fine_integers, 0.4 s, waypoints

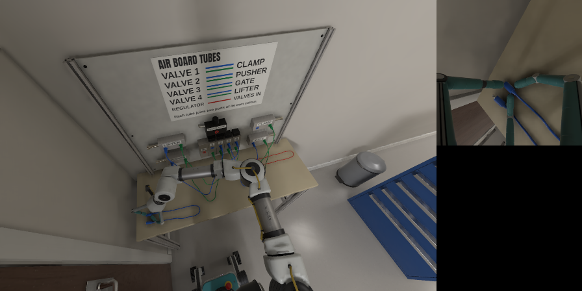R 510 268 -8, 0 54 -84, 0 -84 -54, 25, tips 0 -19 168, 16 9 167, -16 12 168. Base. Head -16 53. Camera 221 -25 863, 57 -17 -80, -28 -96 0
51039,26786,-810,-25737,-38,9,2508,0,-1860,16778,1620,915,16717,-1581,1161,16788,0,0,0,-2873,9296

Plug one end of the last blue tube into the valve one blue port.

51106,26869,-1326,-25626,1444,-511,2645,0,-1877,16786,1699,956,16709,-1642,1109,16868,1,32,2,-2876,9313
